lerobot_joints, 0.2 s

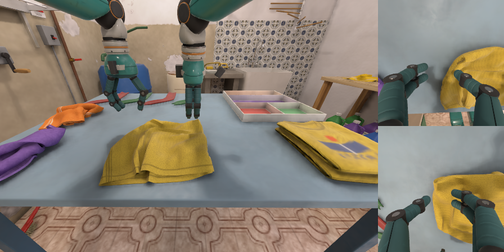R joints 103 19 -102 50 -73 66 49, 603 -12 88, 15 0 -99, -99 1 -15, 40, tips 0 -29 146, 12 28 147, -12 28 147. L joints 95 39 -92 52 -76 76 -66, 612 189 97, 2 0 -100, -12 -99 0, 50, tips 0 34 145, 12 -33 146, -12 -33 147. Torso joints 484. Base. Head 0 29. Camera 199 0 247, 88 0 -48, 0 -100 0
{"right_j1.pos": 103.4, "right_j2.pos": 19.5, "right_j3.pos": -102.3, "right_j4.pos": 49.7, "right_j5.pos": -72.7, "right_j6.pos": 66.2, "right_j7.pos": 49.0, "right_grip.pos": 32, "right_thumb_x.pos": 0.0, "right_thumb_y.pos": -29.3, "right_thumb_z.pos": 145.7, "right_index_x.pos": 11.5, "right_index_y.pos": 27.8, "right_index_z.pos": 146.8, "right_middle_x.pos": -11.5, "right_middle_y.pos": 27.9, "right_middle_z.pos": 146.6, "left_j1.pos": 95.3, "left_j2.pos": 38.7, "left_j3.pos": -92.3, "left_j4.pos": 52.3, "left_j5.pos": -75.8, "left_j6.pos": 76.2, "left_j7.pos": -65.6, "left_grip.pos": 40, "left_thumb_x.pos": 0.0, "left_thumb_y.pos": 34.1, "left_thumb_z.pos": 145.4, "left_index_x.pos": 11.5, "left_index_y.pos": -33.2, "left_index_z.pos": 146.5, "left_middle_x.pos": -11.5, "left_middle_y.pos": -33.3, "left_middle_z.pos": 146.7, "t1.pos": 484.1, "forward.pos": 0.0, "left.pos": 0.0, "turn_left.pos": 0.0, "pan.pos": -0.1, "tilt.pos": 28.6}

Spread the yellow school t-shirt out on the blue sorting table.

{"right_j1.pos": 103.6, "right_j2.pos": 19.4, "right_j3.pos": -102.4, "right_j4.pos": 50.0, "right_j5.pos": -72.9, "right_j6.pos": 66.2, "right_j7.pos": 49.4, "right_grip.pos": 32, "right_thumb_x.pos": 0.0, "right_thumb_y.pos": -29.2, "right_thumb_z.pos": 145.8, "right_index_x.pos": 11.5, "right_index_y.pos": 28.0, "right_index_z.pos": 146.7, "right_middle_x.pos": -11.5, "right_middle_y.pos": 28.0, "right_middle_z.pos": 146.6, "left_j1.pos": 95.3, "left_j2.pos": 39.4, "left_j3.pos": -92.3, "left_j4.pos": 53.2, "left_j5.pos": -75.8, "left_j6.pos": 76.0, "left_j7.pos": -65.3, "left_grip.pos": 39, "left_thumb_x.pos": 0.0, "left_thumb_y.pos": 34.0, "left_thumb_z.pos": 145.6, "left_index_x.pos": 11.5, "left_index_y.pos": -32.7, "left_index_z.pos": 146.4, "left_middle_x.pos": -11.5, "left_middle_y.pos": -33.7, "left_middle_z.pos": 146.7, "t1.pos": 484.1, "forward.pos": -2.1, "left.pos": 2.6, "turn_left.pos": 0.0, "pan.pos": 0.0, "tilt.pos": 28.6}
